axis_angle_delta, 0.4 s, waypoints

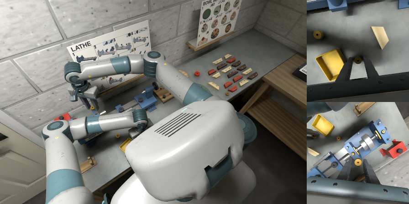R 621 78 200, 0 0 -100, 71 71 0, 38. L 380 -80 21, 0 0 -100, 0 -100 0, 39. Base. Camera 49 83 926, 47 -34 -82, -57 -82 1

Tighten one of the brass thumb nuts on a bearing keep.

right position: 0.0 0.0 0.0; rotation: 0.00 -0.01 1.00 33.7
base: 0.0 0.0 0.0
